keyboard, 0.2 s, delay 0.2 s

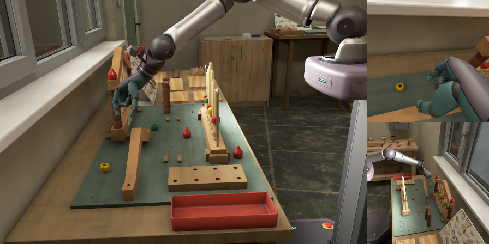R -199 328 975, -11 90 -43, -87 12 48, 27, tips 15 18 124, 15 76 125, 6 44 74, -10 40 66, -21 39 60. Base. Camera 510, -1 35 94, 100 3 0

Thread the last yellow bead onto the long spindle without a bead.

> a19 f35 s19 q5 l1
